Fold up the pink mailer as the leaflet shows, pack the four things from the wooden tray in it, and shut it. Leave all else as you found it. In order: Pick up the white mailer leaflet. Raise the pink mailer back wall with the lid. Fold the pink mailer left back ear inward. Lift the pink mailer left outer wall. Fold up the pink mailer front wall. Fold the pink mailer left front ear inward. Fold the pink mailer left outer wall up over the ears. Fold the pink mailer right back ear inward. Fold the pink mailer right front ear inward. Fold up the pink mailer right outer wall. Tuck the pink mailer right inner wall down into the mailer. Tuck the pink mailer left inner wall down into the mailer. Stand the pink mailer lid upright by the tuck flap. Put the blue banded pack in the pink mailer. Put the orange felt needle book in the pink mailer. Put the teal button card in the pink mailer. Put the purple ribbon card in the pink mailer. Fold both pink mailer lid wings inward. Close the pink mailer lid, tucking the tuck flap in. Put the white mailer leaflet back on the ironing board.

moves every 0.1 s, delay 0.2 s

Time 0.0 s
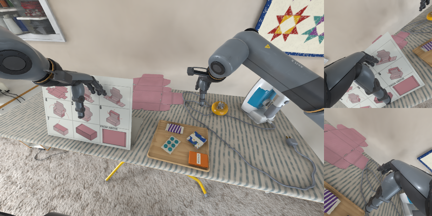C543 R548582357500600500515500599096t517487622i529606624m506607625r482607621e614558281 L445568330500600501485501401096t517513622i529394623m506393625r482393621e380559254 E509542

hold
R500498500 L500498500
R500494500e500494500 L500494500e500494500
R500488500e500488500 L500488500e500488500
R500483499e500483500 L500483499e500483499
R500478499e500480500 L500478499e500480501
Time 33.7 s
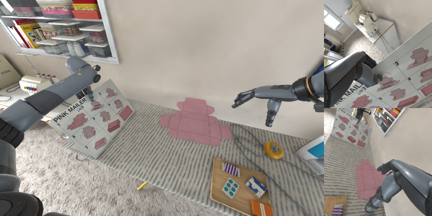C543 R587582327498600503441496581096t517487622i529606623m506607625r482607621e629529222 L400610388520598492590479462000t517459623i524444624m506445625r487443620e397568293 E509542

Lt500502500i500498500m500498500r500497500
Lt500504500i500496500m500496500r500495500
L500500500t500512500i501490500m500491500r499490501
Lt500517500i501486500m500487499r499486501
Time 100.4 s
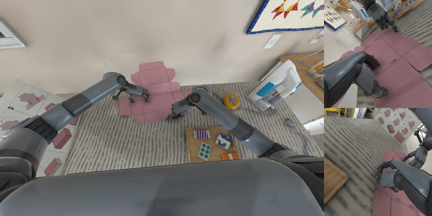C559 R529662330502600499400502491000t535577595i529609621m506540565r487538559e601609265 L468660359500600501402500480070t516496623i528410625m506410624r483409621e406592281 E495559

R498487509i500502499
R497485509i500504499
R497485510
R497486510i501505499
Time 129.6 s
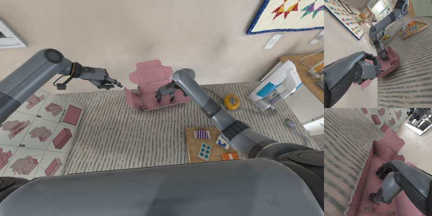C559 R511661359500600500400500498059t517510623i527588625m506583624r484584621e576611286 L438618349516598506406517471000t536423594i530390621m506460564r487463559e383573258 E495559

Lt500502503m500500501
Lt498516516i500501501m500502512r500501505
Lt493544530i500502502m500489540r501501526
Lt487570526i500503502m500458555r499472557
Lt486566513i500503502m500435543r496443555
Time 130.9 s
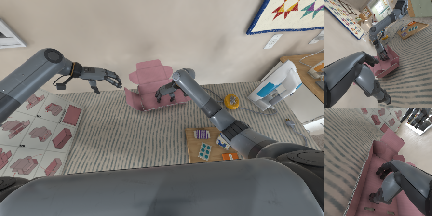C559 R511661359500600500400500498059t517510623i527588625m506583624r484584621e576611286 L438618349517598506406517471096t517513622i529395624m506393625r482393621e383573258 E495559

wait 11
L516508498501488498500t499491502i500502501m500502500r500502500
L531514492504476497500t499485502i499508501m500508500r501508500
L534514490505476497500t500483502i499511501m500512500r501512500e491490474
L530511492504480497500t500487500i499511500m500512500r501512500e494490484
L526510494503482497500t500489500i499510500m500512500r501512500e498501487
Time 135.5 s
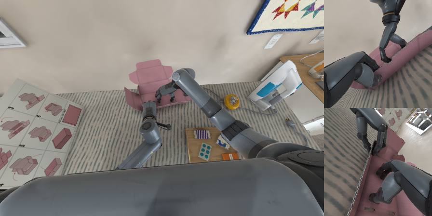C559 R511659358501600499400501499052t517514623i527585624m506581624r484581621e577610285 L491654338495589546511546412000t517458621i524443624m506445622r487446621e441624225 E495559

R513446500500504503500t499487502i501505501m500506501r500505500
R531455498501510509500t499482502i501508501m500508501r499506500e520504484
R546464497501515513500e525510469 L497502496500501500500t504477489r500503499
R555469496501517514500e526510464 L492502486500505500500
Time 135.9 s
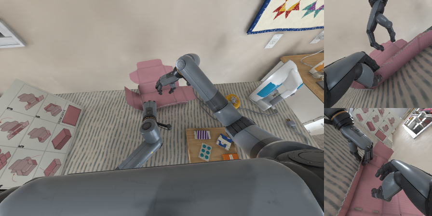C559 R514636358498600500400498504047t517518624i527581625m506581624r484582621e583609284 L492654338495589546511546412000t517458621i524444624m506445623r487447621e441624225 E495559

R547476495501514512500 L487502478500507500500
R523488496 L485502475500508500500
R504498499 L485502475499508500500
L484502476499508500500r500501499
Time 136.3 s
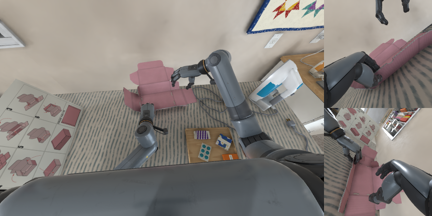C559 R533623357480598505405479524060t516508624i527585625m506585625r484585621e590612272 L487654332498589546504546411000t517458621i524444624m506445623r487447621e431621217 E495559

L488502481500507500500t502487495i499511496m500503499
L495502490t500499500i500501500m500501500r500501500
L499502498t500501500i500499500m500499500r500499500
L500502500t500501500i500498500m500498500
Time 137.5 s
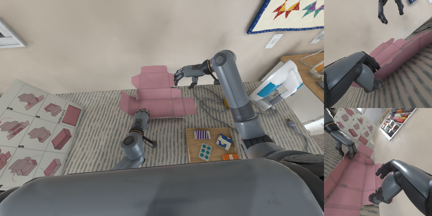C559 R533623357480598504405480524060t516508624i527585625m506585625r484585621e591612273 L483655323503589546495546411036t517479623i526425624m506427624r485427621e423616210 E495559

hold
hold
L500500500
hold
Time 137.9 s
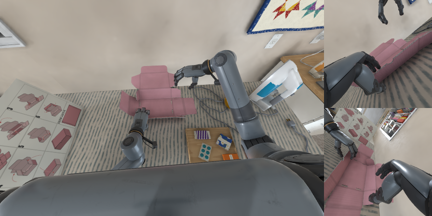C559 R534623356480598504405480524060t516508624i527585625m506585625r484585621e591612272 L483654322503589546495546411047t517485623i526422624m506421624r485421621e423616209 E495559

Rt509504501i501505499m500502500
Rt537523497i502518497m500512500r499507500
Rt553547483i504541486m500534499r498525498
Rt544566465i505544479m500553486r496544488
Rt508570455i504535477m500546481r495546479
Rt485551466m500526484r497531480
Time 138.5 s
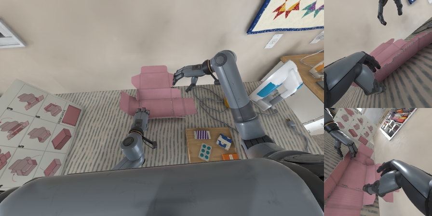C559 R534623356480598504405480524056t565540615i530616617m506611626r482603621e591612272 L483654322503589546495546411047t517485623i526422624m506421624r485421621e423616209 E495559

Rt488522484m500511491
Rt493505498i500500499m500501499r500503496
Rt496495508i499493507m500472516r502486511
Rt489489514i498481516m500416510r506439521
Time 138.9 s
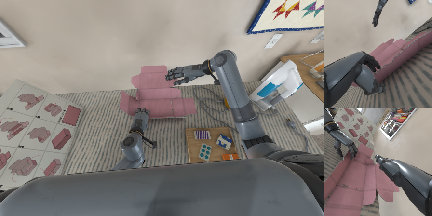C559 R534623356480598504405480524028t564600575i533641599m506648606r478642599e591612272 L483654322503589546495546411047t517485623i526422624m506421624r485421621e423616209 E495559

Rt481483516i497476518m500399468r509403491
Rt478484511m500431442r506417450
Rt484488507i499489506m500477452r503460445
Rt493495502i499493503m500498481r500493470
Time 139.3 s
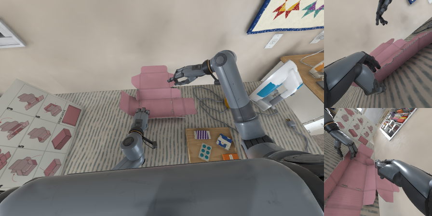C559 R534623356480598504405480524000t548586591i531620616m506548599r486556608e591612272 L483654322503589546495546411047t517485623i526422624m506421624r485421621e423616209 E495559

Rt497497501m500500494
Rt498499499r500501494
R508506503500502501500t498499500 L500500502494500501500
R519513508501505501500r500501497 L502500504487501501500
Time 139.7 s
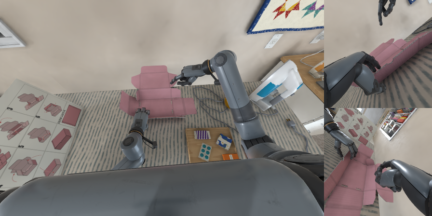C559 R534623356480598504405480524000t537578595i530611620m506540565r487536563e591612272 L483654322503589546495546411047t517485623i526422624m506421624r485421621e423616209 E495559

R526518510501506501500 L505499505484502502500
R527519510501507501500 L505500506483502502500
R527519510500507501500 L505500506482501502500
R526518510501506501500 L505500505482501502500e505506532
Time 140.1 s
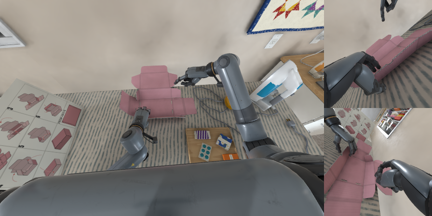C559 R542629360479598507408478531000t535577595i530611620m506540565r487538559e593612269 L484655323502596528493528404047t517485623i526422624m506421624r485421621e423619219 E495559

R525518510501506501500 L504500505482502502500e506505533
R523519510501506500500 L504501505483502502500e509505531
R518521510501506500500 L504502505484501501500
R511524510500504500500 L504504505484501501500
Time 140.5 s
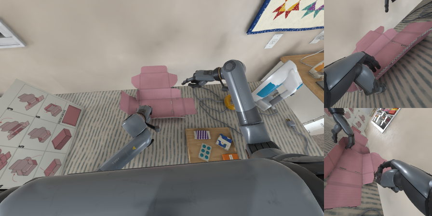C559 R553637364478597510411476539000t535577595i530611620m506540565r487538559e594613267 L486655324500600502490502401047t517485623i526422624m506421624r485421621e427621233 E495559

R502527510500503500500 L503507503489501501500
R496529511 L501510502
R493530511500502500500 L499512500
R492530509 L499513499
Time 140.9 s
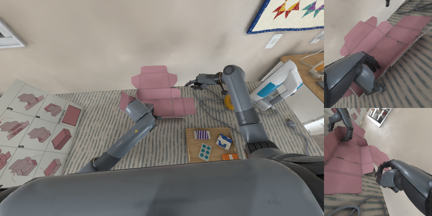C560 R556649369478597511414475545000t535577595i530611620m506540565r487538559e591613268 L487658325498598482489482402047t517485623i526422624m506421624r485421621e430622240 E495559

R487525499 L499512498i500499501
R481518487501501499500 Li500497501
R483511477 L499511497m500497501
R489504470500501500500 L499511497i500495501
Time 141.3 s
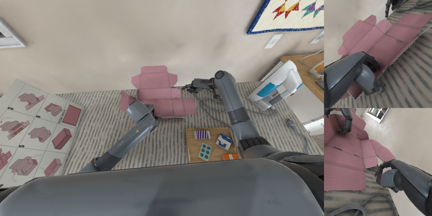C559 R552660371478597511415475546000t535577595i530610620m506540565r487538559e587615268 L487660327499599485489485402045t517485623i526424624m506423624r485421621e430622240 E495559

R490502467499502500500 Lm500496502
R488502468499502499500i500504498e496510465 Li501494502
R485498475500503499500i500503499e493508471 Li501493502m500495502
R481493482500503500500e492505478
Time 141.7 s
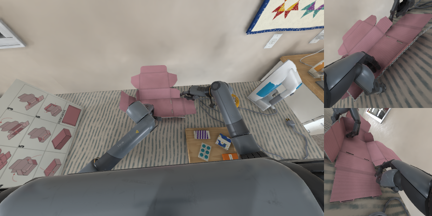C559 R547662358479597513417475549000t535577595i529609621m506540565r487538559e586619254 L487660327499599486489486402045t517485623i526424624m506423624r485421621e430622240 E495559

R476489493500503500500 Li501492501m500495501
R473488503499504500500 Lm500495501
R470494508499504500500 Li501492501
R469502507500503500500 Lm500495501
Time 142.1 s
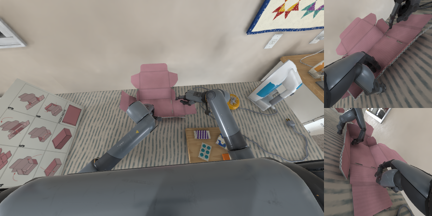C559 R538658352479597514419475553000t535577595i530610621m506540565r487538559e582622248 L487660327499599486489486402046t517485623i526423625m506422625r485421621e430622240 E495559

R471510509500503500500 Li501491500
R475515512500504500500i500501499
R484513511500503500500
Li501491501
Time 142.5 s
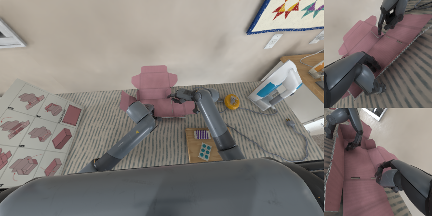C559 R526659355480597515422475558000t535577595i530610621m506540565r487538559e575623251 L487660327499599486489486402047t517485623i526423625m506421624r485421621e430622240 E495559

R509496498500498500500 Lm500495502
R524487491500494500500 Li501490501
R535489491500492500500e523495495
R538498494499492500500i500499501 Li501490501
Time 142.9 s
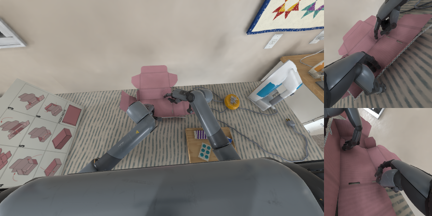C559 R526660355480597515422475557000t535577595i530611620m506540565r487538559e578623251 L488660326499599486488486402047t517485623i526423624m506421624r485421621e430622240 E495559

R537502495499490500500 Li501490501
R535501494499486500500 Li501489501
R532500494499484500500
R530500494500483500500
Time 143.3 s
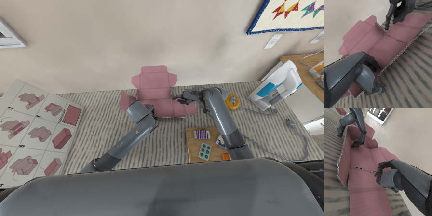C559 R542658351478597512414475545000t535577595i530610621m506540565r487538559e588619251 L487659327499599486489486402047t517485623i526422625m506421625r485421621e430622240 E495559

R526501494500483500500
R522503493499483500500 Li501488500
R516505491499483500500
R513505489499483500500
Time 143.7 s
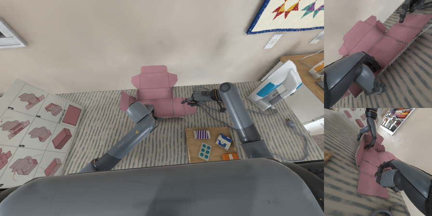C559 R554658347476597507406475522000t535577595i530610621m506540565r487538559e596615255 L487659327499599486489486402047t517485623i526422625m506421625r485421621e430622240 E495559

R508506485499483500500
R503506482499483500500 Li501487500
R492507480499483500500
R480507480499484500500
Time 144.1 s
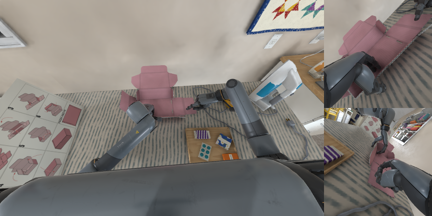C559 R559660340475597500403475497000t535577595i530610621m506540565r487538559e600612258 L487659326499599486489486402047t517485623i526422625m506421625r485421621e430622240 E495559

R477506495500489499500 Li501487500
R482503516
R483501529499503501500i500504499
R482502532499508501500
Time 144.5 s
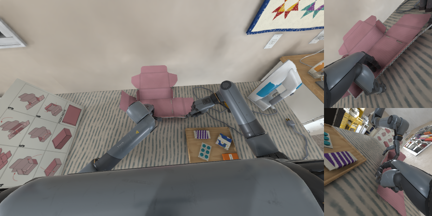C559 R552662334477597495406476477000t535577595i529601624m506540565r487538559e597612262 L487659327499599486489486402048t517485623i526421625m506420625r485421621e430622240 E495559

R477500527499510500500i501512496
R472497517500509499500i502516495 L499512500i501487500
R469495505500509499500i502515495
R472492497500509499500i501512495 L499512499i501486500
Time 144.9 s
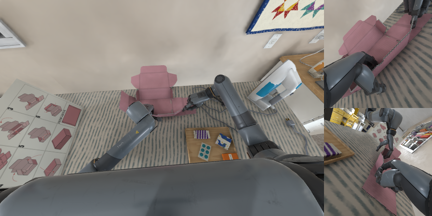C559 R545661345475597496404475487000t535577595i529603623m506540565r487538559e592613268 L487660326499599486489486402047t517485623i526422624m506421624r485421621e429622239 E495559

R474496491500508500500i501510496e491511481 Lm500496502
R474503489500507500500
R477509485500507500500i501505498 L499512500
R481512481500507500500
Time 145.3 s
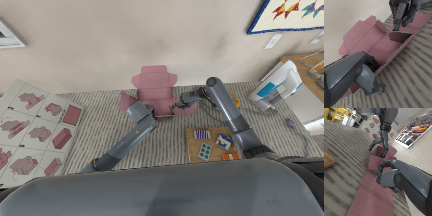C559 R533658342475597500403475498000t535577595i530616618m506540565r487538559e589617261 L487659326499599486488486402048t517485623i527421624m506420624r485421621e430622240 E495559

R489509486500505500500i500502499
Li501488501
R508498511500498500500i500498501 Lm500497502
R519492524500494500500i500496502
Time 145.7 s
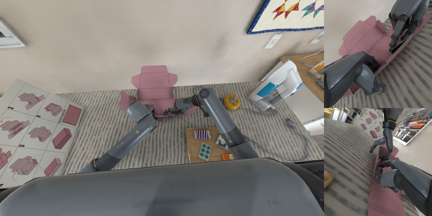C559 R527661336476597502403476507000t535577595i530619617m506540565r487538559e588619253 L487659327499599486488486402049t517485623i527420624m506420625r485421621e430622240 E495559

R530492528500493500500i500495502 Li501489500
R537497524499494500500i499493503
R539494522499495497500 Lm500497501
R536487524500496492500
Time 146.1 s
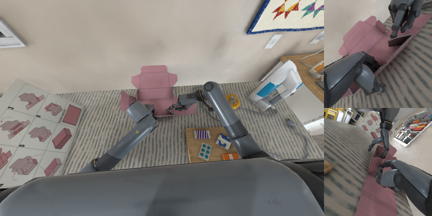C559 R536659343476597501403476499000t535577595i530614619m506540565r487538559e592615263 L488659326499599486488486402048t517485623i526421625m506421625r485421621e430622240 E495559

R540490520500497491500 Li501489500
R547500512500499492500
R552506508500500492500
R551506507500500492500
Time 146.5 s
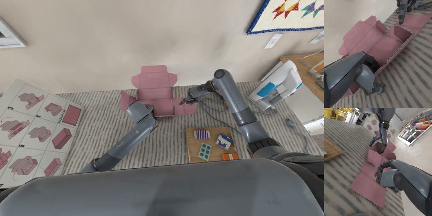C559 R555655351486599500401486494000t535577595i530610621m506540565r487538559e598609270 L488659326499599486488486402048t517485623i526421625m506421625r485421621e430622240 E495559

R541508506501500492500
R526512505500500491500
R513511503500500493500 Li501489500m500496501
hold
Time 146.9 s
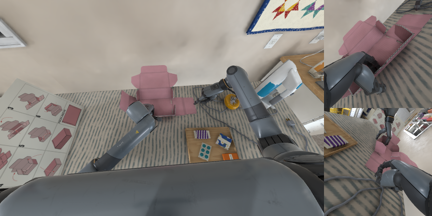C559 R574658353497600500400497494000t535577595i530610621m506540565r487538559e602605272 L487659327499599486489486402048t517485623i526421625m506421625r485421621e430622240 E495559

hold
hold
hold
R499502503 Li501490500
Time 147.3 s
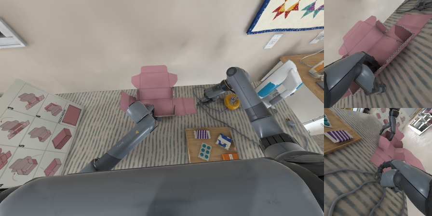C559 R577660353502600501400502494000t535577595i530610621m506540565r487538559e603605272 L487659327499599486488486402048t517485623i527420625m506421625r485421621e430622240 E495559

R499503504
R499503505 Lm500496501
hold
hold
hold
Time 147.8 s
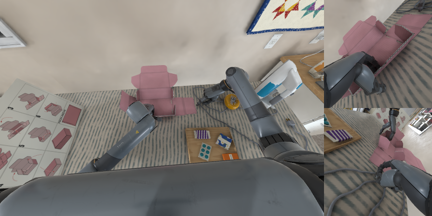C559 R576660354502600501400502494000t535577595i530610621m506540565r487538559e602605272 L487659327499599486488486402048t517485623i527421625m506421624r485421621e430622240 E495559

R500503502
R500505502
R500506503
R501506503 Li501491501
R500506503
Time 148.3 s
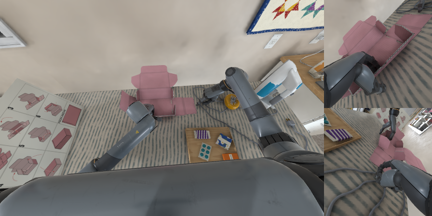C559 R576661354502600501400502494000t535577595i530610621m506540565r487538559e602605273 L487659327499599486488486402048t517485623i527420624m506421624r485421621e430622240 E495559

R500506503
R500506503 Li501491500
R500501502 L500501503500500500500
hold
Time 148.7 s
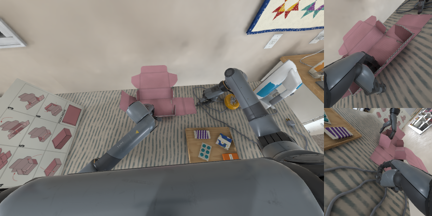C559 R576663355501600501400501494000t535577595i530611620m506540565r487538559e601605273 L487659327499599486489486402048t517485623i527420625m506420625r485421621e430622240 E495559

Ri500499500 Li500498500m500499500
Li500505500m500500499
Li499506500
Li499507500m500501500
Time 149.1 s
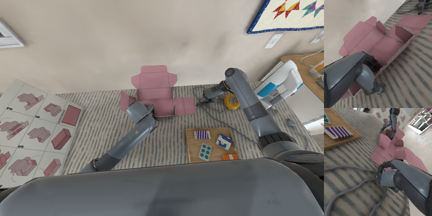C559 R576662354501600500400501494000t535577595i530611620m506540565r487538559e602605272 L487659326499599487488487402052t517485623i527414625m506419625r485421621e430622239 E495559

R498501501i500498501 L499504499498500501500i499506500m500502500
R495502500 L498510497496500501500i500505500
R492502499499500499500 L498513496496499501500i499505500
R490503499 L498514495496500502500i499506500
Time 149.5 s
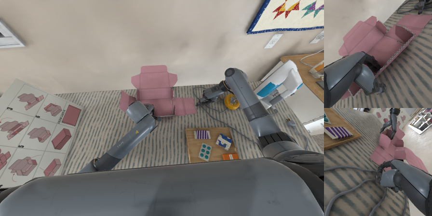C559 R576662354501600501400501494000t535577595i529610621m506540565r487538559e601605272 L487659327499599486488486402049t517485623i527419625m506420624r485421621e430622239 E495559

R489503500i500501500
R489503500
R490504500 Li499507500
R492505501i501505499
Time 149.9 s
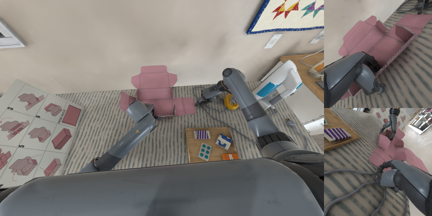C559 R573662354501600500400501493000t535577595i529604623m506540565r487538559e600606273 L487659327499599486489486402049t517485623i527419624m506421624r485421621e430622240 E495559

R493504501i501507498 L497514495495500501500
R493500501i501510497 Li499508500
R494496501i501512496
R494492501i501514496 L497513495i499508500
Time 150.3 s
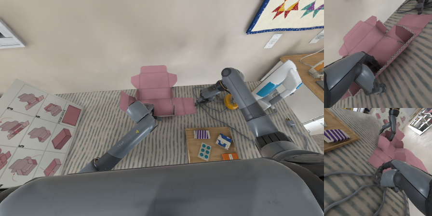C559 R571661354501600499400501493000t535577595i528599624m506540565r487538559e600606273 L487659327500599486489486402049t517485623i527419624m506421624r485421621e430622240 E495559

R493489501i502515495
R492488500i502516494 L498513494i499508500
R491488500i502517493 Lm500499501
R490488500i502518493
